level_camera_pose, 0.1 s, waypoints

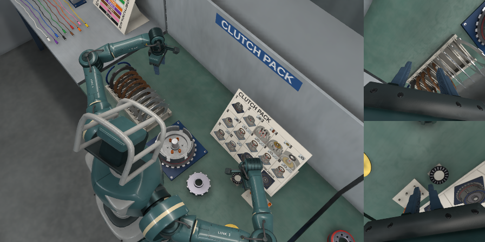R 262 1381 448, 0 100 0, -17 0 99, 20. L -117 1245 986, 0 100 0, -36 0 -93, 58. Base. Camera 2328, -1 88 48, 100 1 0
R566845362500600500483500599020 L471811496500600500464500407058 B500500500

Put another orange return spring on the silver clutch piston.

R575849357501600499463501593020 L471811496499600500464500407058
